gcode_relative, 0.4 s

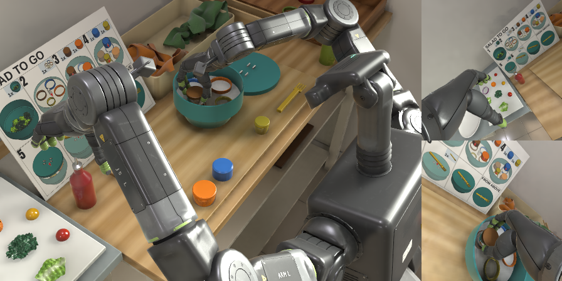R 570 -43 119, 0 0 -100, 100 -4 0, 40, tips 16 18 125, 24 73 126, 6 74 125, -11 43 56, -22 42 51. L 470 399 333, 0 0 -100, -100 0 0, 96, tips 15 12 123, 21 -106 124, 4 -106 125, -13 -107 122, -28 -104 102. Base. Camera -46 742 962, 41 -57 -71, -80 -60 2

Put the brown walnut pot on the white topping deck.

T1 G91 G1 X0.1 Y-1.3 Z-12.6 A0.0 B0.0 C0.0 S25.0
